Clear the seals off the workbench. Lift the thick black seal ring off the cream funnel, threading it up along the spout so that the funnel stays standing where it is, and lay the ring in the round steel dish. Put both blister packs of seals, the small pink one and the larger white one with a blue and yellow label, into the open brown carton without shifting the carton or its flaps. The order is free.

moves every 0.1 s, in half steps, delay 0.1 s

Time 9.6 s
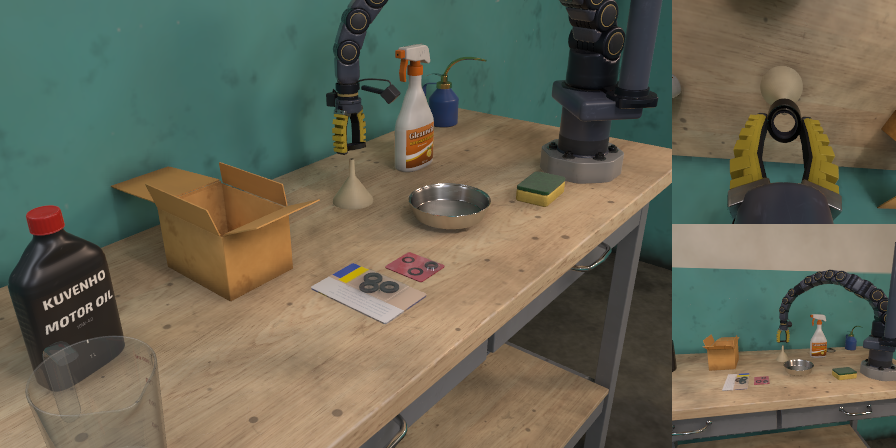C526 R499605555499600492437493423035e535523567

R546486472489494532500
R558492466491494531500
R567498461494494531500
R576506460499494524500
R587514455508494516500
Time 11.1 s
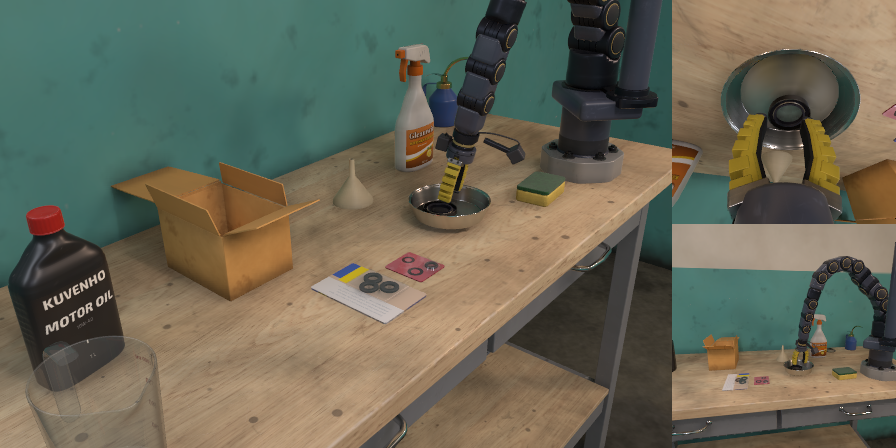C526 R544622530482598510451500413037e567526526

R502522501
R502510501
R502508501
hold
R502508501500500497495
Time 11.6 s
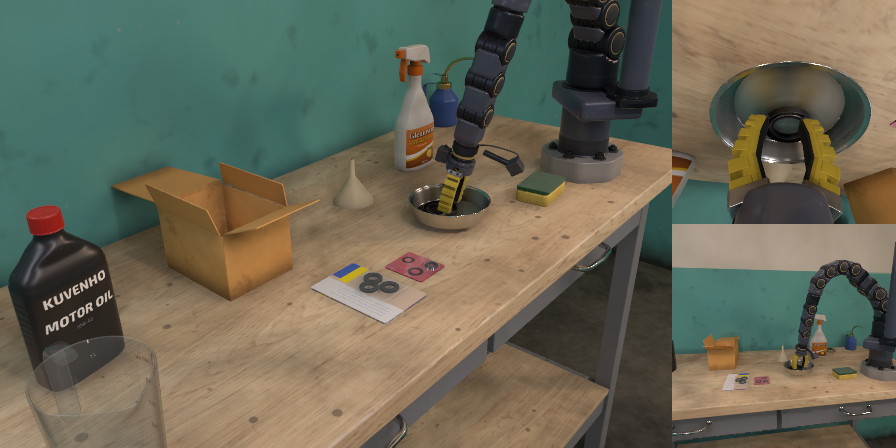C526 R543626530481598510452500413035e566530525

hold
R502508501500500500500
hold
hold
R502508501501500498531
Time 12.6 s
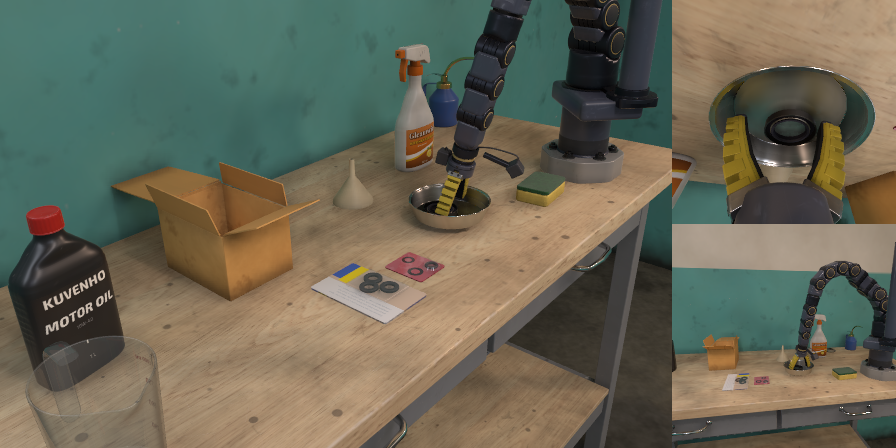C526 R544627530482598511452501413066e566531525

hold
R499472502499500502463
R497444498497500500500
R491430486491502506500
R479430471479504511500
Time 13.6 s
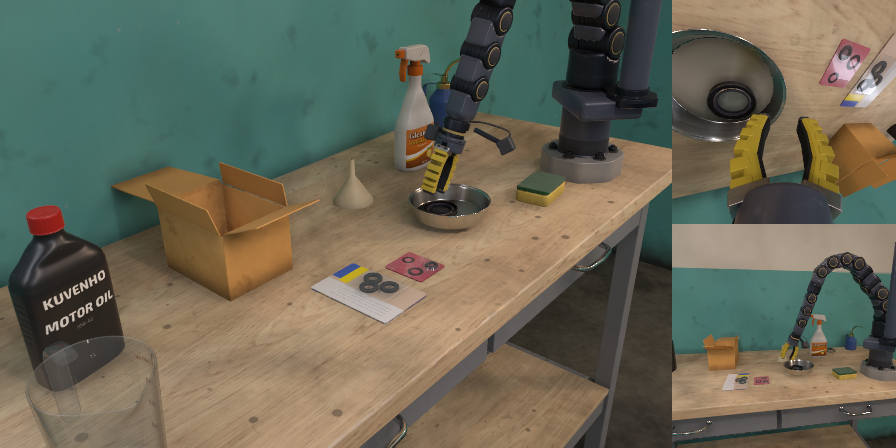C526 R531613513468593481446465423031e562522530

R456520432499512479500
R463520439507510475500
R472516454514508475500
R479516464517506475500
R481516468518506476500
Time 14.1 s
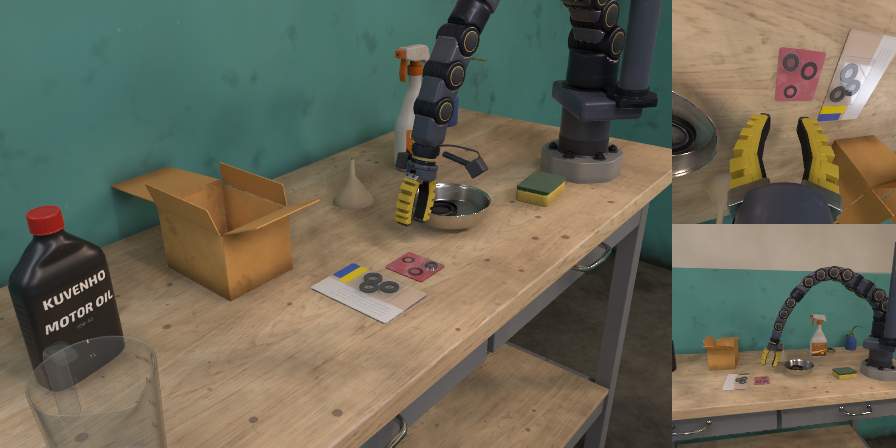C526 R522617497483597485433478429031e554530523

R485514474517506478500e477552470
R490514477513504482500
R494510491508502489500
R498502493502500497500
hold
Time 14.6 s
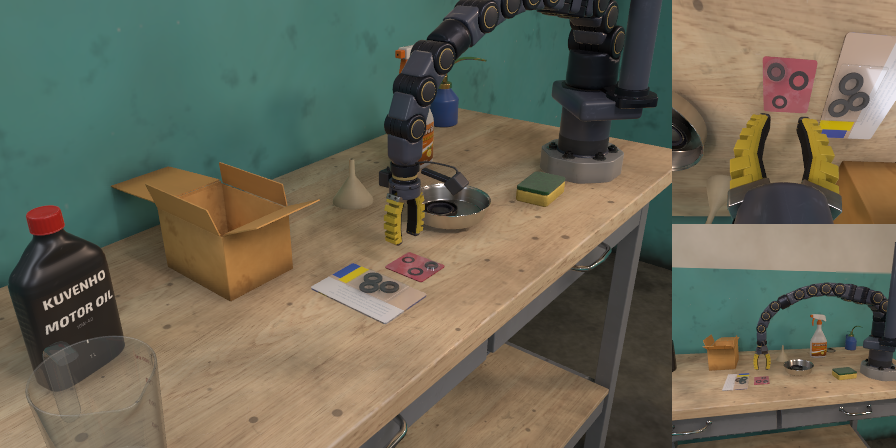C526 R518621491501600499428500430031e548543516

hold
R498518499
R498536496
R498538496
R498530496
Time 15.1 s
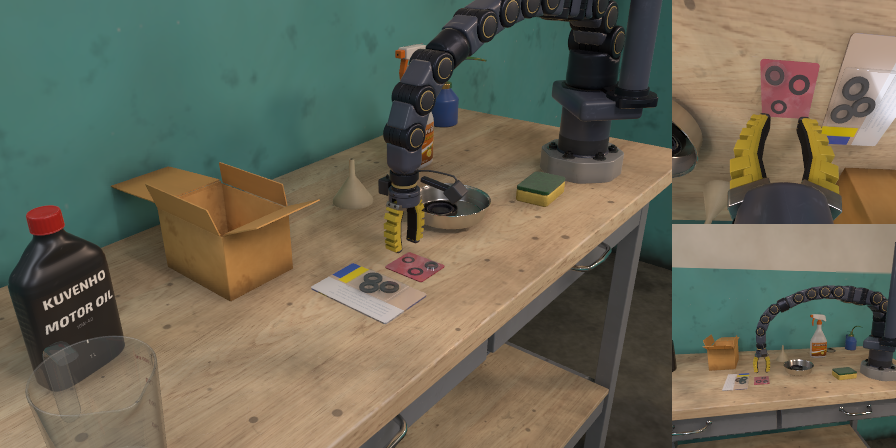C526 R518625490501600499428500430031e548547516

R500528500
R502524501
R500512500
R500506500
hold
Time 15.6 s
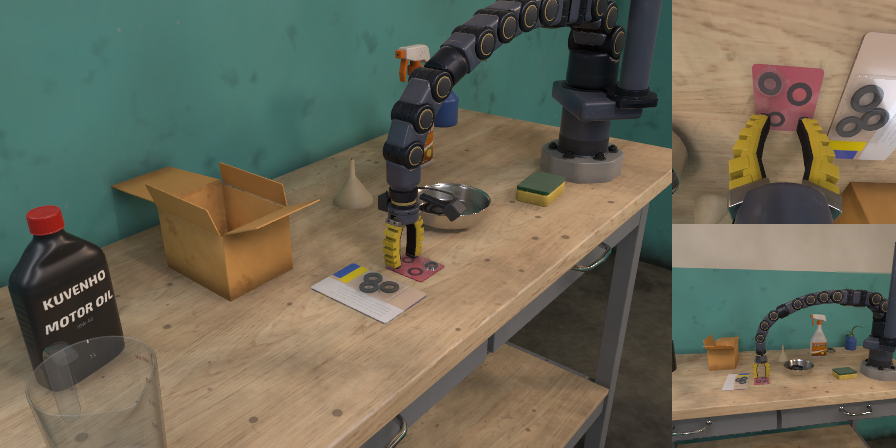C526 R517631490501600499428500430032e547552515

hold
R509504494498500499500
R521504486495500496500
R537504475493500492500
R549502469492500491500
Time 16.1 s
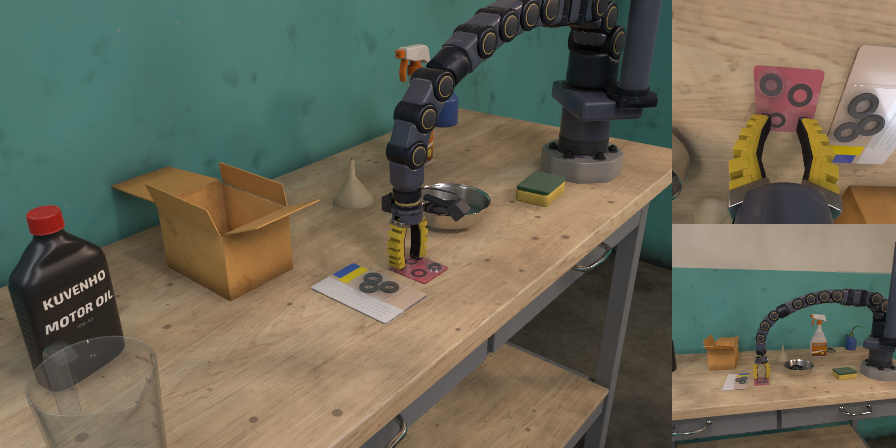C526 R520631488503600497428500430031e548552515

R554502465490498490500
R552502464488498489500
R551502466488500489500
R553502467488500489500
R553502467487500488500
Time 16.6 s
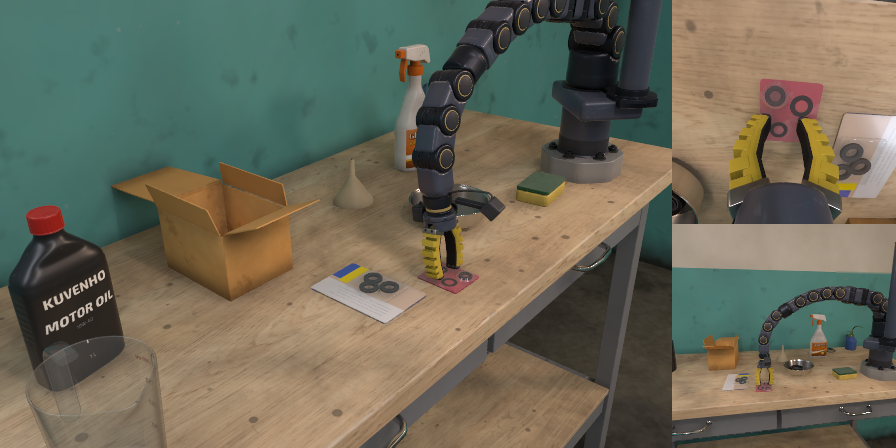C526 R534631478512598487429500430031e552549512

R551502466487500488500
R543502470488498489500
R537502475492498491500
R524502485
R508502496498500499500
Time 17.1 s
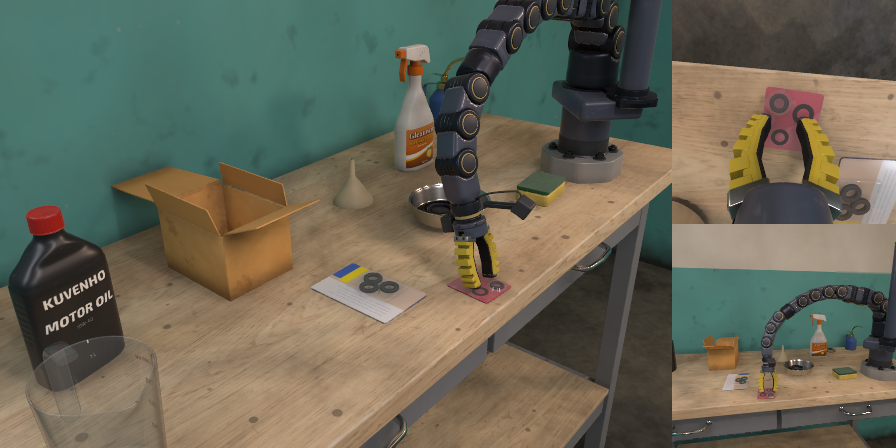C526 R546630470522595478429500429031e556549509

hold
hold
R511502488500494500500
R524502475500490500500
R531504469500486500500
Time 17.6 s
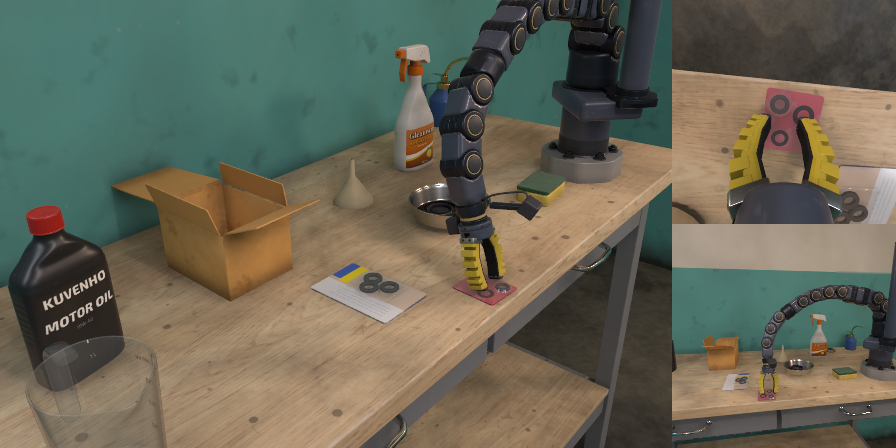C526 R548630468523595478432500427031e557549508

R527502471500488500500
R520498480500492500500
R510492490
R502476497500498500500
R500466500
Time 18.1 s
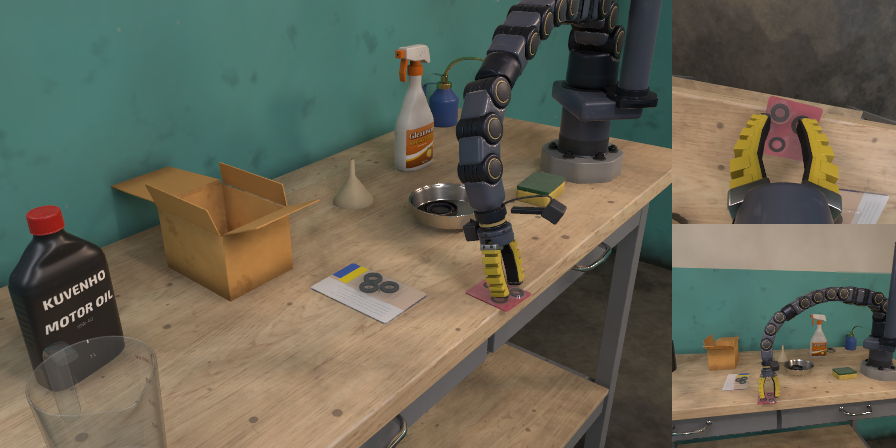C526 R553629463525595480437500422031e561551504

R498474499
hold
R498498499
hold
R496502502
R479512511
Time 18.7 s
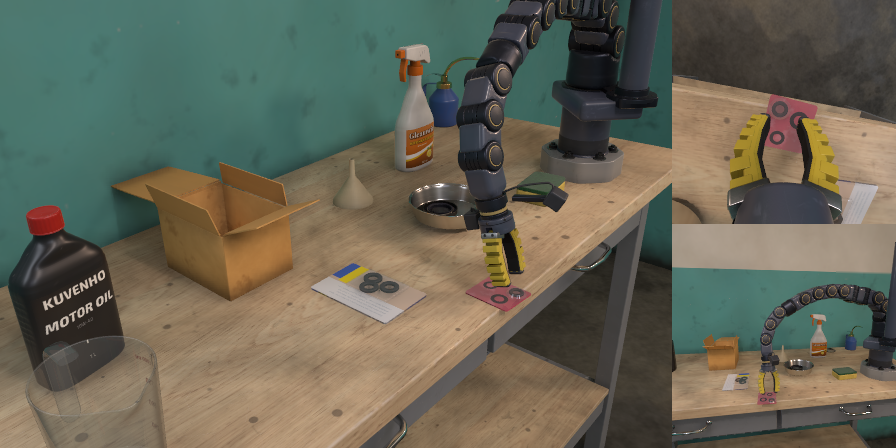C526 R553625463525595481438500422031e561547504

R463524522
R472528517
R491526506
R504516498500496500500
R508504493500494500500
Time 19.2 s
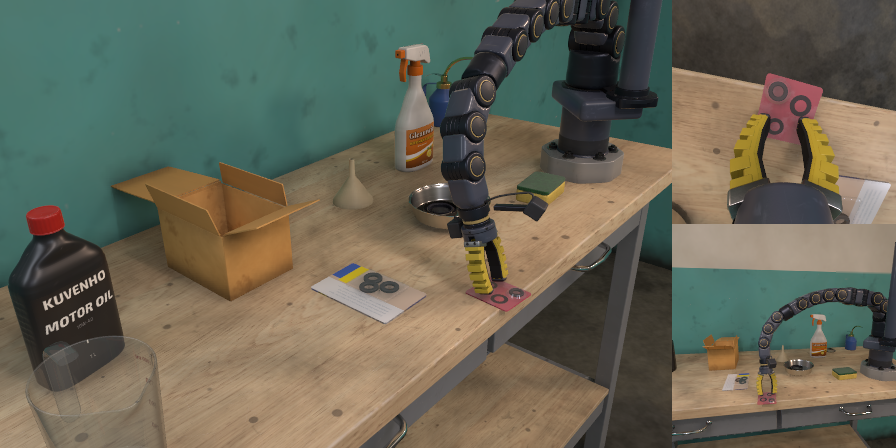C526 R548630466525595481438500422031e557552506

R514504485500488500500
R519504482500486500500
R516504489500490500500
R508504496
hold
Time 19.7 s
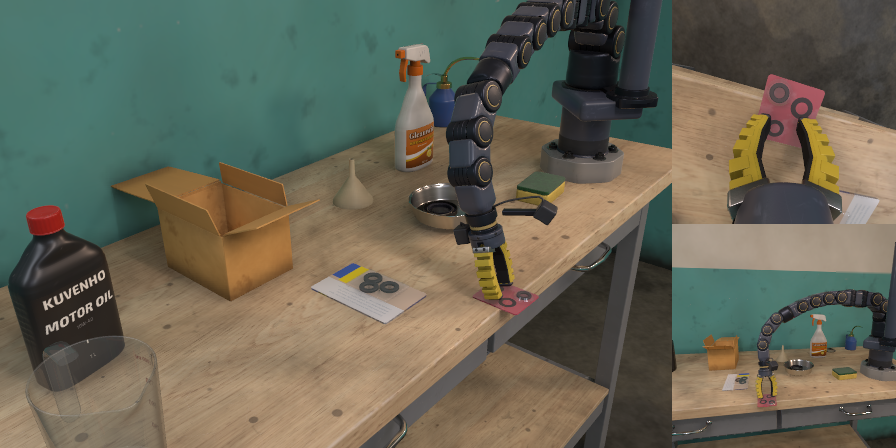C526 R550630463526595483445500417031e559554504

hold
R500502503
R498502503
R498498503
R498490503
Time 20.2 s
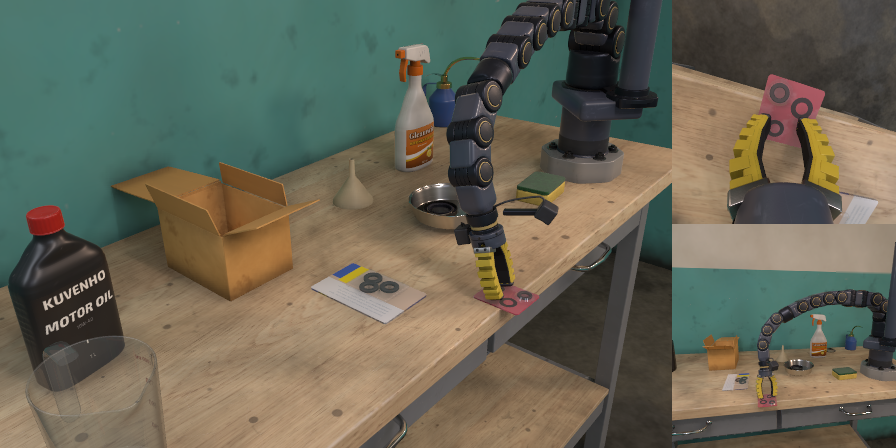C526 R550630463526595483445500416031e559554504

R499476502
R500466500
R501476498
hold
R500500500
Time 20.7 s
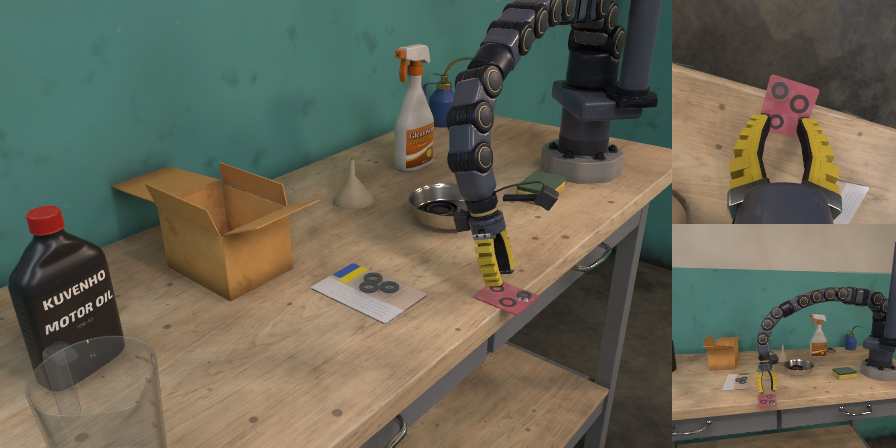C526 R550625464526595483445500416031e559549505

hold
R501500498500500500536
R507504490505506506500
R516506482510514513500
R527508475516520519500
R531510473520522523500
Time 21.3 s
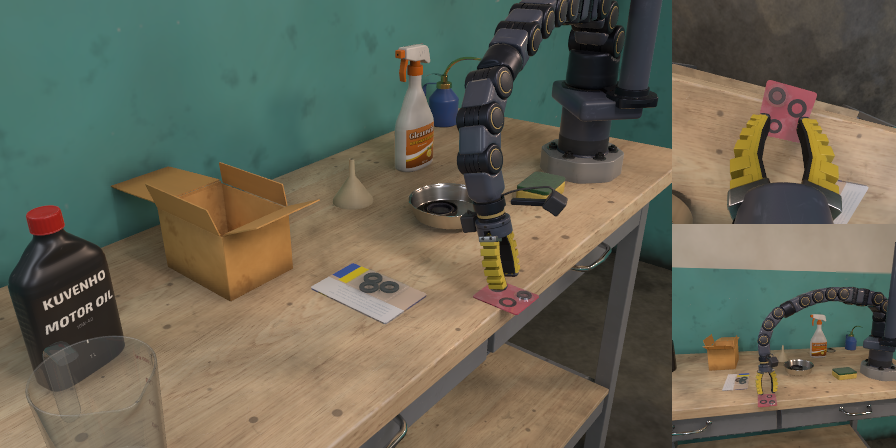C526 R552626462521597485441501419031e562549502

R527512475517520520500
R519514482511516516500
R510518490
R502520497500502503500
R500522500
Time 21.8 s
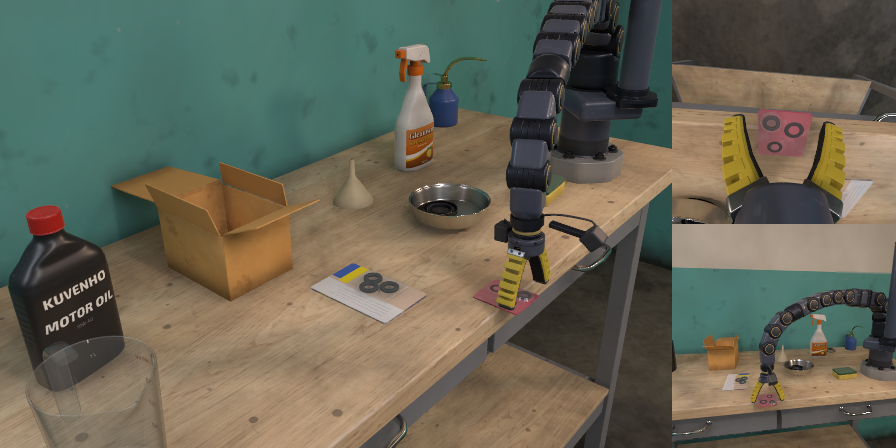C526 R558630456504600496429500429069e574553494

R500522500
R500514500
hold
hold
R502500501501500498471
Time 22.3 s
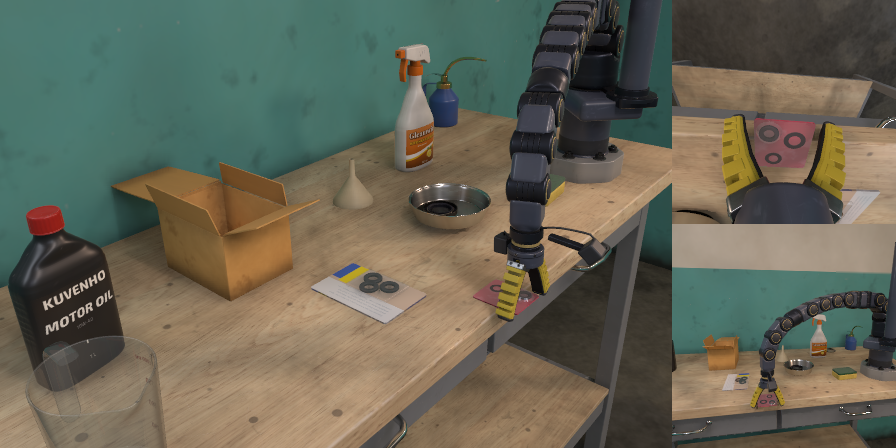C526 R558634456503600496429500430069e574556494

hold
R499500502500500500500
hold
hold
R500502500
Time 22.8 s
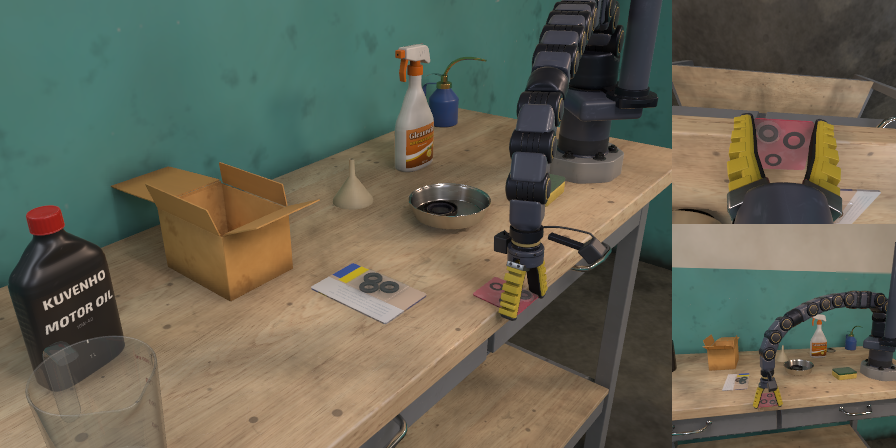C526 R558633456504600496429500430057e573556494

hold
hold
R500494500
R500484500
R500472500
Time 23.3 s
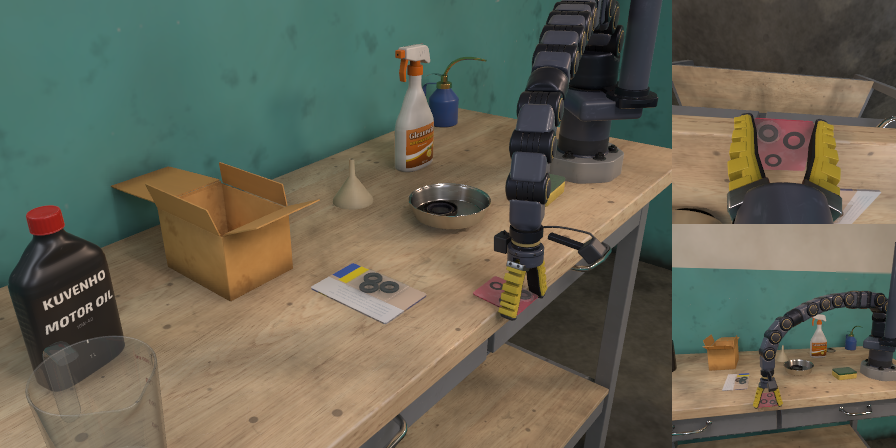C526 R558633456504600496429500430057e574556494

R500464500
R500462497
R500466497
R500482500
R500496500
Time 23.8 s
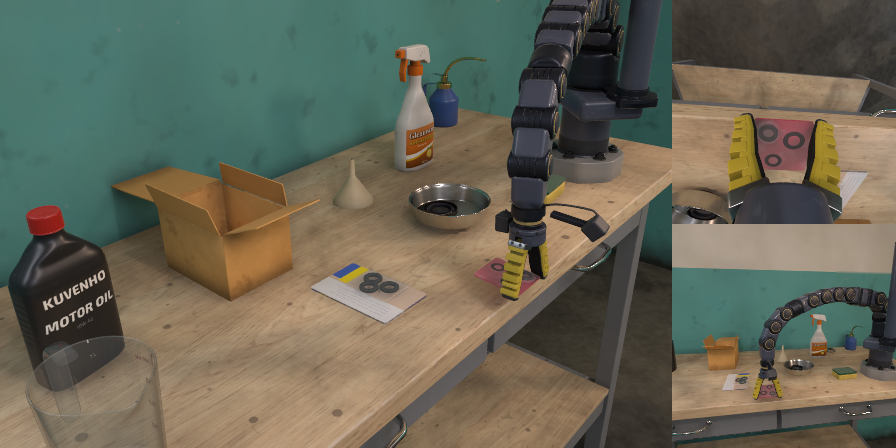C526 R558624456504600496429500430057e574548494

hold
hold
R484488505496508505500
R466474512491516508500
R447460517486524512500
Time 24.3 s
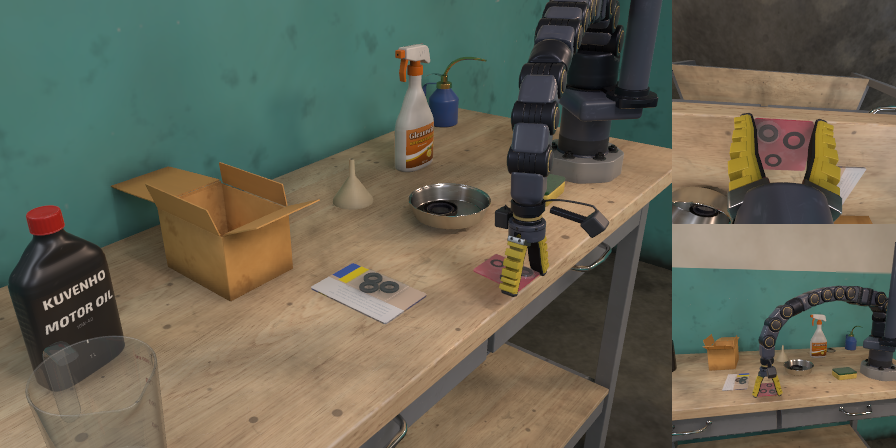C526 R556623456502600495427498431057e574546495

R431446521479530514500
R424444528478534516500
R417440527475536516500
R415442526474536515500
R415444529475536513500
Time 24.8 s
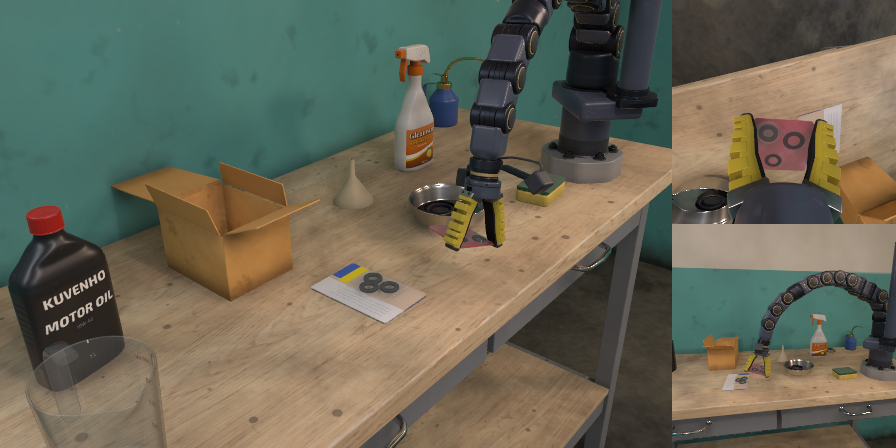C526 R538609463485596478413477457057e568531505

R411446528473538512500
R413448529472538511500
R411452531472536511500
R410452530472536511500
R408454528471536508500
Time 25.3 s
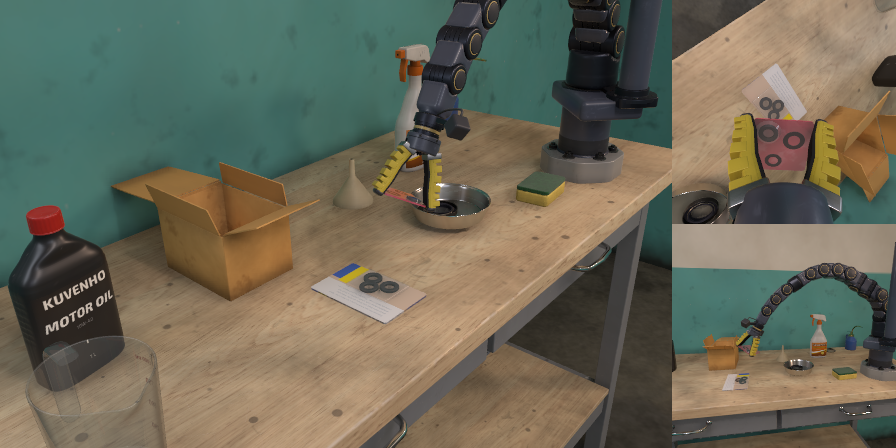C526 R514595471464586463408460498057e559523517

R408456528470534510500
R406460532468534509500
R406462532470534507500
R406466532470534507500
R405470533468534509500
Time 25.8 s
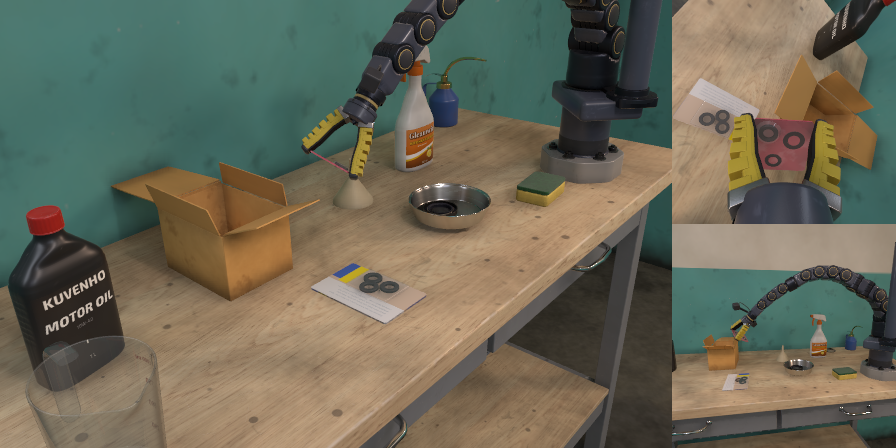C526 R485582480442569456419459543057e548524527

R405474533468532509500
R404474530468532509500
R410480532470528507500
R422482526472524507500
R440490520479518504500
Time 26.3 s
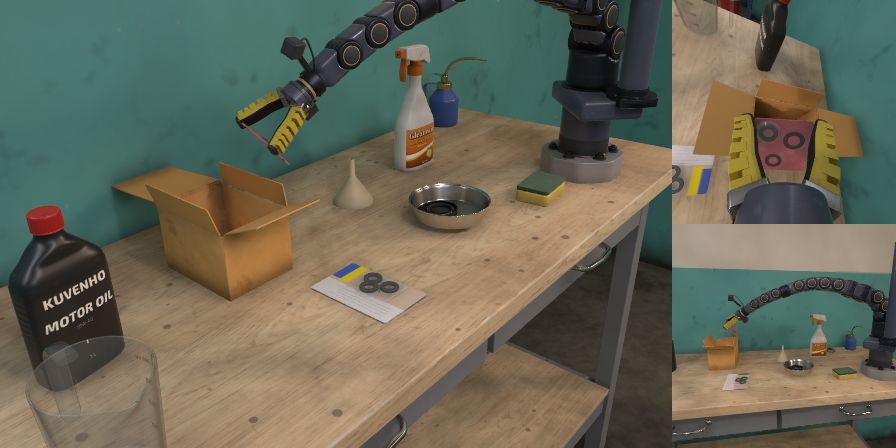C526 R462575488426553458438471572056e540534531

R459492511486512505500
R480496503492506504500
hold
hold
hold
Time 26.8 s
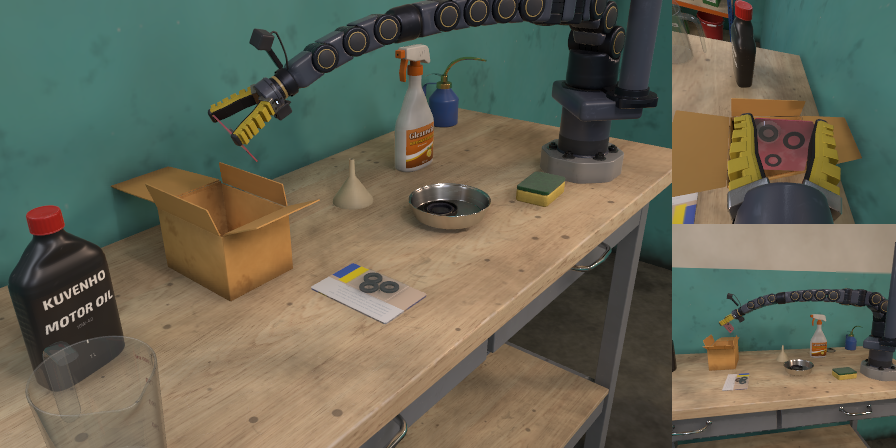C526 R452574491420545460446478581056e536543531

R494512505493502500500
R486528509483506500500
R486548509483506500500e492550504
R491560506489504502500e494558501
R498568503
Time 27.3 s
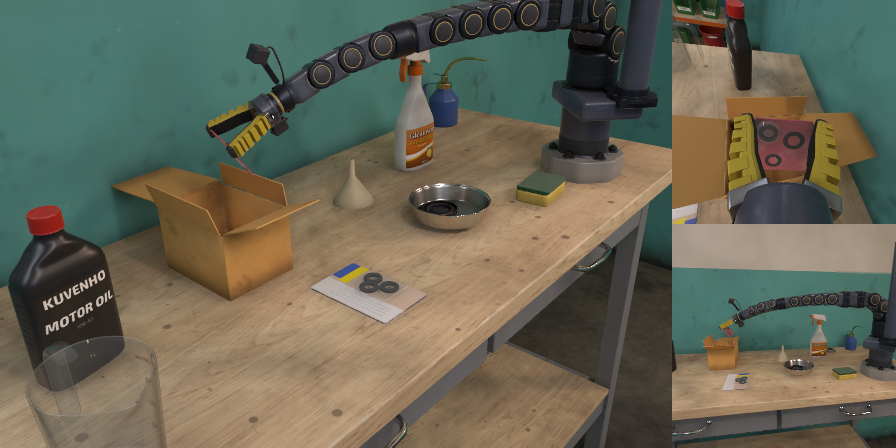C526 R450581492419541458449487585056e534549532

R500564503
R500546500
R499534502
R500528500
R501522498
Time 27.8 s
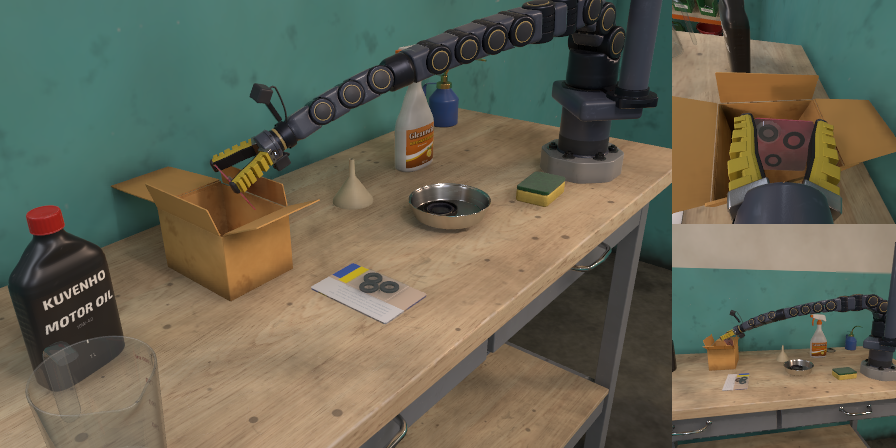C526 R449595493419541458450487585056e533561532

R501512498
hold
hold
hold
R500500500498500499514
R500500500498500499513
